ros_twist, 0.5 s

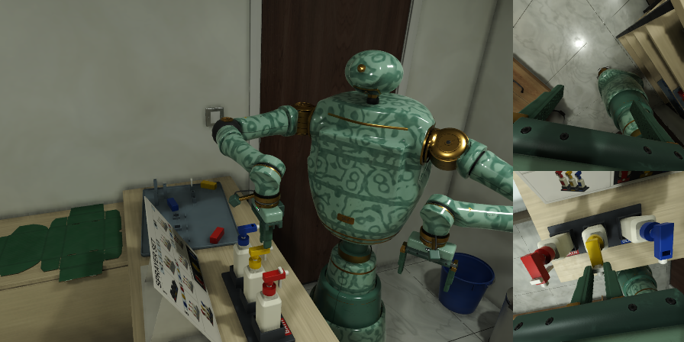R 486 -96 1076, 0 0 -100, -58 -81 0, 18. L 270 282 991, 0 0 -100, 0 -100 0, 110. Base. Camera 1215 376 1694, -74 -52 -42, -58 82 1

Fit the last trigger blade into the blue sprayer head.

right_twist: {linear: {x: -0.002, y: -0.001, z: -0.008}, angular: {x: 0.00, y: 0.00, z: 0.00}}
right_gripper: {position: 0.036}
left_twist: {linear: {x: 0.000, y: 0.000, z: 0.000}, angular: {x: 0.00, y: 0.00, z: 0.00}}
left_gripper: {position: 0.110}
cmd_vel: {linear: {x: 0.000, y: 0.000}, angular: {z: 0.000}}
